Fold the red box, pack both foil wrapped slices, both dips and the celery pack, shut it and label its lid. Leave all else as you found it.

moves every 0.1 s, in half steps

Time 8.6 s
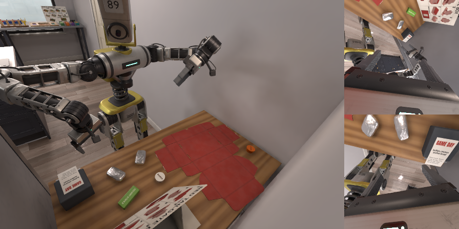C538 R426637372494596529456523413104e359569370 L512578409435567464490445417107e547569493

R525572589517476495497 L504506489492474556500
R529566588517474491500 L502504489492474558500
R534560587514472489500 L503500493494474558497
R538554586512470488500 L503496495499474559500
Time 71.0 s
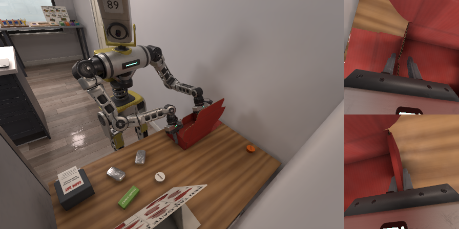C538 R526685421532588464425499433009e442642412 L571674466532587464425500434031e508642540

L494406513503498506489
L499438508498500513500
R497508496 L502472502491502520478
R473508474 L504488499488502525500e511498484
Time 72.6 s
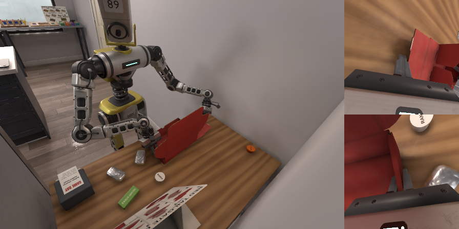C538 R495685394539587470425511434009e405642388 L571683465490580441435450443000e513641532

L480480481493500507500
R502508502495500497500 L480456481
R504508501494500499500 L478446480
R504508501492498501500 L475446476500498498500
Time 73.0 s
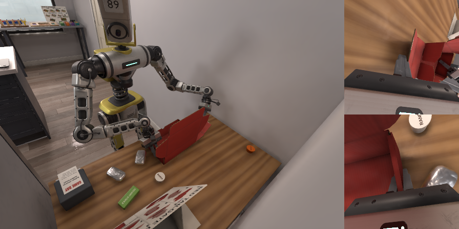C538 R495685394536587468425507434009e406642388 L567673461489579439436447444000e513641532

R504508501492498501500 L470448471501498496500
R502508502492498501500 L463454466503498493500
R502508502492498501500 L459458463502498491500
R502508502492498501500 L458462461504498489500
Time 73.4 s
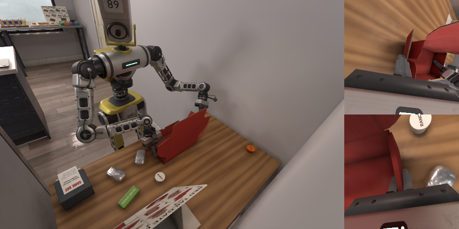C538 R495685394532588464425501434009e409643389 L559662454495580441435452441000e511642532

R502510502494498499500 L459468463507498484522e493510483
L465472466511498482500e497508482
L473478474513500481500e503502485
L487488486508500486500
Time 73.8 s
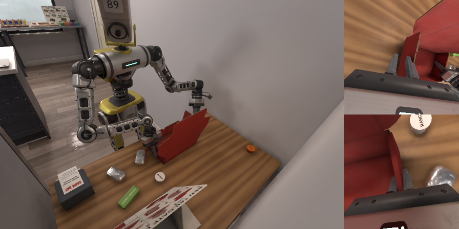C538 R495685394532588464425500434009e410643389 L552657448507585447429467437021e511644529

L497498494
L500500498500500500500
hold
hold
hold
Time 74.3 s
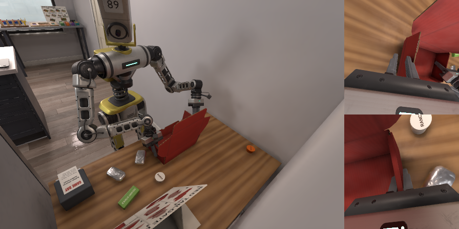C538 R495685394532588464425500434009e410643389 L552657448508585448429468437021e511644528

L485498476502504510514
L469498455503508518529
L460508450501508518500
L457520457501506516512
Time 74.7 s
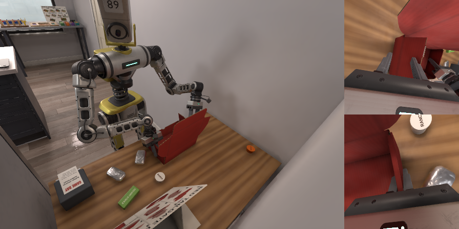C538 R495685394532588464425500434009e410643389 L545658439495586449430461440061e512644521

L461534466503504514500
L468544471505504507500
L476552478509502494500
L483556483510498480492
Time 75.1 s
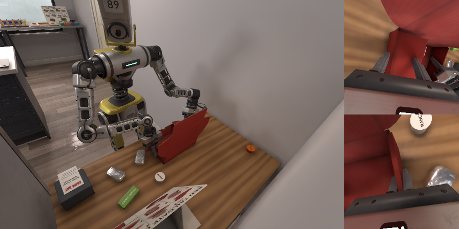C538 R495685394532588464425500434009e410643389 L539667434494588453429464439060e510646517

L492554491511496470500
L498550500512496465483
L503550506512496463500
L499552504510500466500
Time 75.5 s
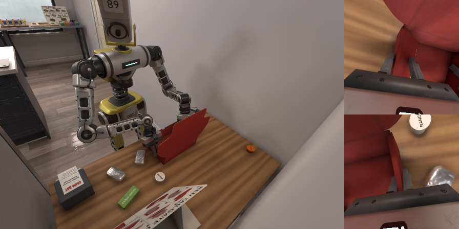C538 R495685394531588464425499434009e410643389 L539676434522589461425491435039e505648520

L505548505513500471500
L509540506514500477497
L514522499510500486500
L517510493505500495489
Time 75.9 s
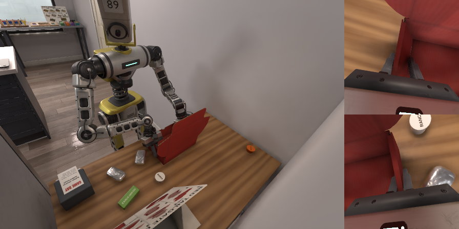C538 R495685394531588463425500434009e410643389 L541682434535588468425507435031e503649520

L515500495
L512496500500500500490
L513496504502498498490
L511498504503498495490
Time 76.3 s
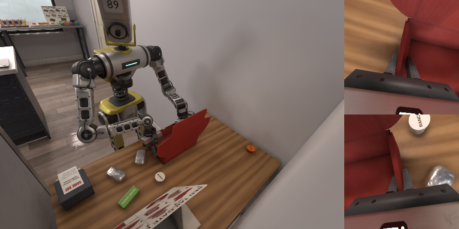C538 R495685394531588463424500435009e410643390 L542681434533588467424504435023e504648520

L511498504503498495490
L511500504505498495490
L509502502505498495490
L509502502505498493490
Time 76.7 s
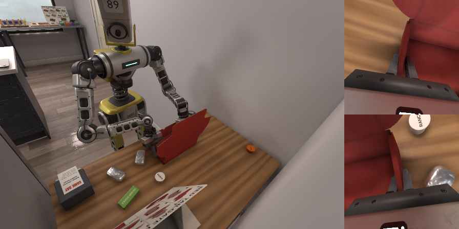C538 R495685394532588464424500435009e410643390 L543681434532588466424503435018e504648520

L509502502505498493491
L506502501505498493491
L506502501507498493492
L504502501505498495492
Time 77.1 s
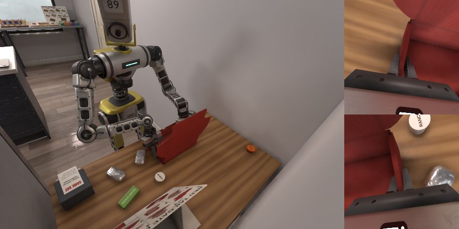C538 R495685394532588464424500435009e410643390 L543680435533588466424504435013e504648520

L500506502505498495525
L486510501
L488508500505498495506
L501504496
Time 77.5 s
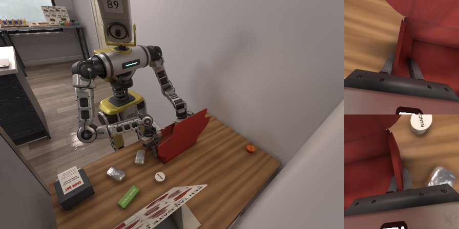C538 R495685394532588464425500434009e410643389 L541682435535588468424506435036e503648520

L511502492502500498489
L511498496
L506494499500500500490
L506494501500500500490
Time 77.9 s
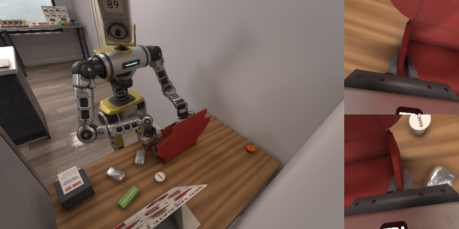C538 R495685394532588464424500435009e410643389 L543681434535588468424506435019e504648520

L504498501502500500490
L504498501502498498490
L502502500504498497493
L502502498504500497494
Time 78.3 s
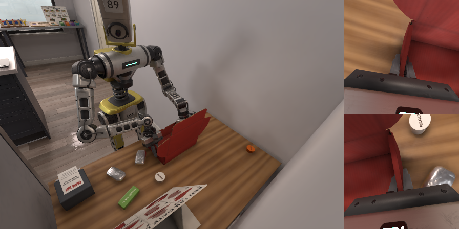C538 R495685394532588464424500434009e410643389 L544681435534588467424505435010e504648520

L500502498504500497494
L499502496504500497495
L499502496504498497495
R503510504496498499508 L500506498502498498497
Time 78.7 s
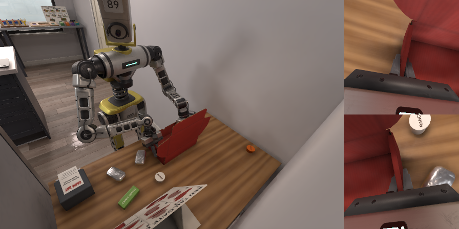C538 R495685394532588464424501435009e410643389 L544681435534588467424504435009e505648520

L499512496497498496500
L499518496495498495500
L497522496497498496508
R503512504 L498528498499498496500
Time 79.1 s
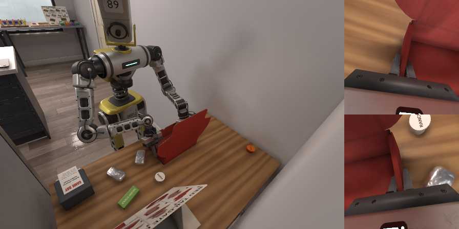C538 R495685394531588463424499435009e410643390 L544683435534586464424503435010e503648522

R503520504 L496528499502500498508
R503524504 L496526499
L496526499
R503526504497496496508 L496526499
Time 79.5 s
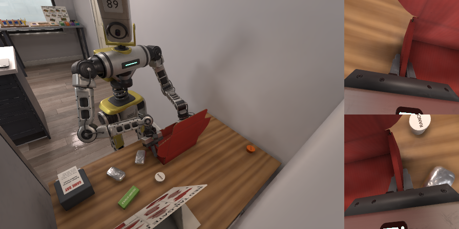C538 R495685394531587463424499435010e410643390 L544684435534587464424503435011e503648522

hold
hold
hold
hold
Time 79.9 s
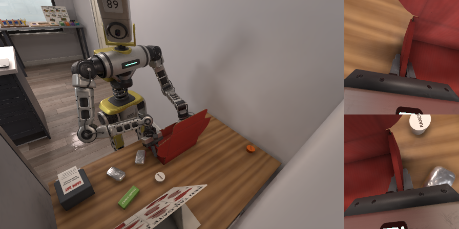C538 R495685394531587463424499434010e410643390 L544685435534587464424503435010e503648522

R503514504497498496520 L498512498496500501519
R499496506497500496500 L496494503495500505500
R489460518500502498500 L485456517499498504500
R476422533502500502500 L473418531502498502500
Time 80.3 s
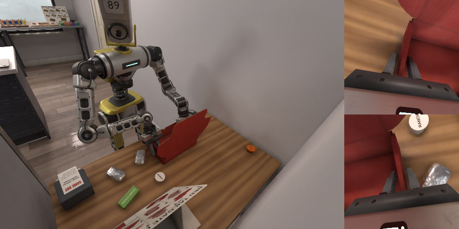C538 R493679396531588464424500435030e410643390 L541678437531588464425500434029e504648523

R465400541507500505500e515492493 L463400541507500505500
R461402542510494508514 L465402543510500510500
R471434522505458513500 L488428535503500508500
R482468499497422515513 L509458525494502503500
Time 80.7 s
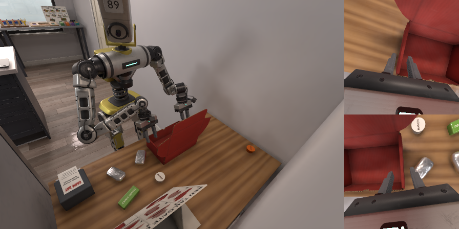C538 R486662403530592474440497420056e412641387 L537660445527590466424498435029e507646524

R483486487495406515500 L510480512
R482494481495404515514 L505494503
R482500477495406515500
R479506475493406516514
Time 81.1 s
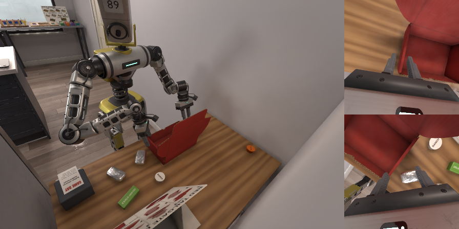C538 R482661398531595493510489401083e404629373 L538658446526590465424497435029e508646525

R477514474493404516500
R476518472493404516500
R478522471491404516500
R478528471491406516500
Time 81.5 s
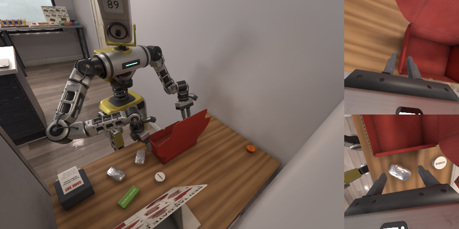C538 R477665392519598506575489435085e399619365 L538658446526590465424497435029e508646525

R479532473491406516500
R479534473491408518504
R484530479493422516500
R489522486494444511500
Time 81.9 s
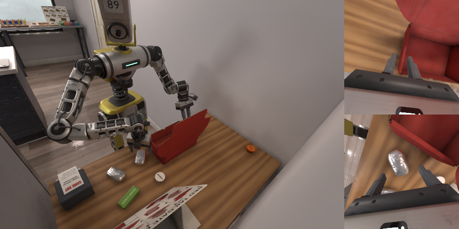C538 R473672387502600507600498492089e402616363 L538658446526590465424497435029e508646525

R495512493497470507497
hold
hold
hold
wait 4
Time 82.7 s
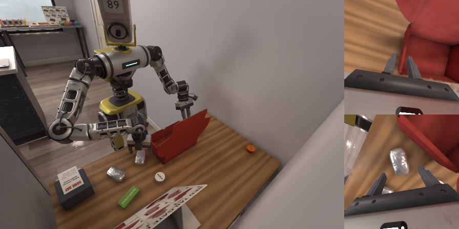C538 R473673386500600507600500500086e403616363 L538658446526590465424497435029e508646525

R498500500
hold
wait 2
R499526508
R499554514
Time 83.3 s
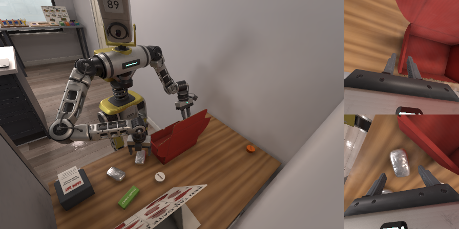C538 R472677388500600507600500500086e403616364 L538658446526590465424497435029e508646525

R499560514
R501554514
R500542512
R499526506
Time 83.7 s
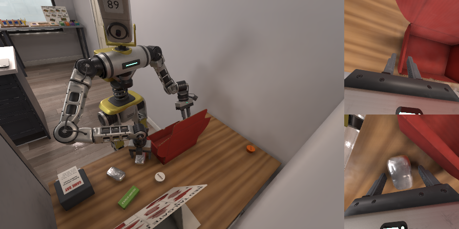C538 R472687390500600507600500500086e404621366 L538658446526590465424497435029e508646525

R500512502
hold
hold
R500500500500498500460
R500500500500498500460
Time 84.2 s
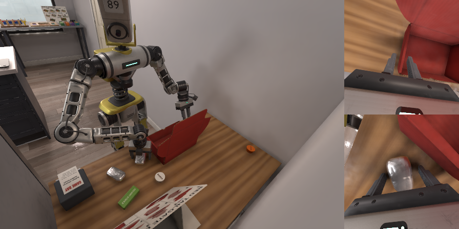C538 R472688391500600507600500501078e404622367 L538658446526590465424497435029e508646525

R500500500500500500467
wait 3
R500500500500500500492
R500500500500500500504
hold
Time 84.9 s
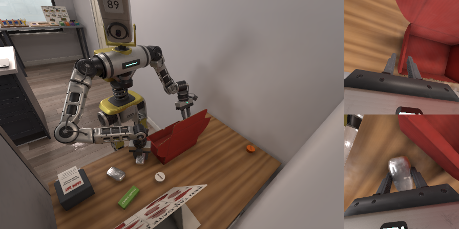C538 R472688391500600507600500501050e404622367 L538658446526590465424497435029e508646525

hold
hold
R501466492 L512500518491504506500
R501432484500506500500 L523500534479510510500
R504410491504530501500 L528496540470508512500
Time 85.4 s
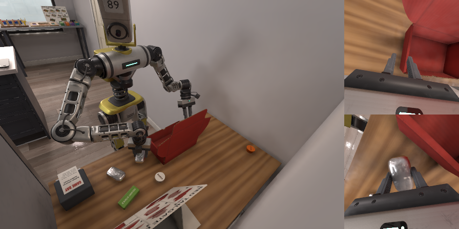C538 R472678388500600507600500495050e403619365 L541658451520587455422486439029e506645533

R511402506509558502500 L525494534466504512500
R528408521509576506500 L516496519479502506500
R547422536510586508500
R568444546508588509500
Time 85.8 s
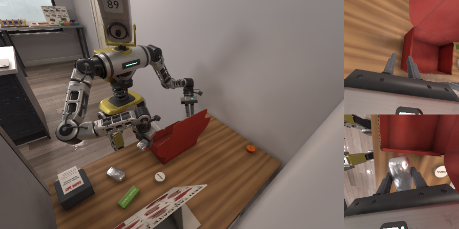C538 R480659394502599513580506440050e410617364 L544658455516581444422475443029e502643542

R579464553504586509500 L500500500
R584478558502584510500e598498525
R584490560502580510500e595490529
R584500558500578510500e592502544 L500500500498500500500
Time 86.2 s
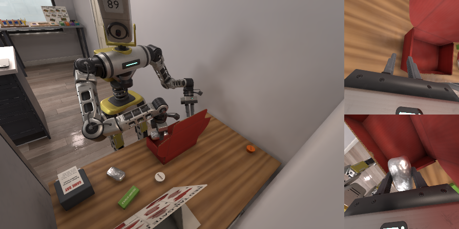C538 R499655407502599513529512405050e431618370 L544657455516581444422475443029e502643542

R585506555498578509500
R585508555495578507500
R585510555493580507500
R583514554491586508500
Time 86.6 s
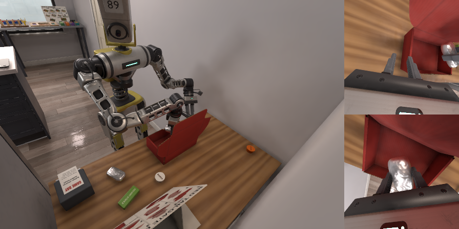C538 R518657419501600508468508406050e451619385 L544658455516581443422475443029e501643542

R579514551489588506500
R560510540489576504500
R539504525492558501500
R520502510496532499500
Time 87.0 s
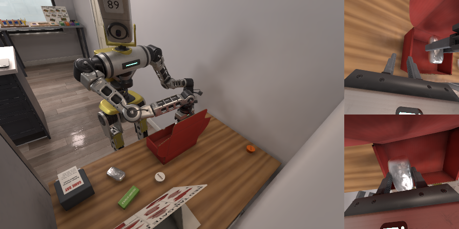C538 R530659427500600500425500434050e463617401 L544658455516581443422475443029e501643542

R507500503498510498500
hold
hold
R500532498
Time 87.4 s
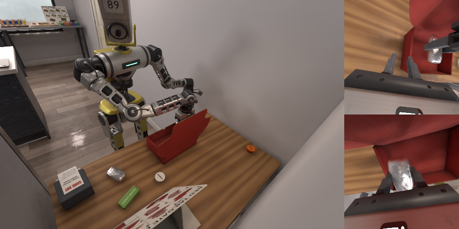C538 R530660427501600500424500435050e464617402 L544657455516581443422475443029e501643542

R502562498
R502572500
R500570502
R500570502
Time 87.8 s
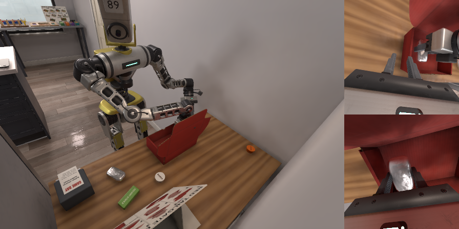C538 R530676427500600499424500435050e462621405 L544658455516581443422475443029e501643542

R500566502
R500554500
R500536498
R498518500
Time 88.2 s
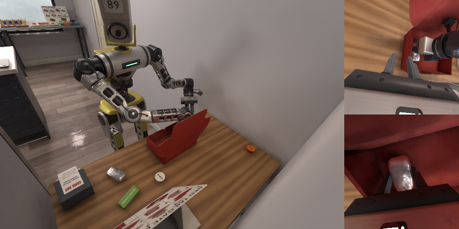C538 R530687427500600500424500435050e461624408 L544658455516581443422475443029e501643542

R498506500
R500502500
R500500500500500500518
R500500500
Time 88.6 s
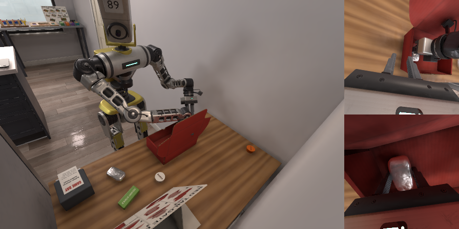C538 R530687427500600499424500435068e461624408 L544658455516581443422475443029e501643542

hold
hold
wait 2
R500454500e503486481
R498406500e506474468
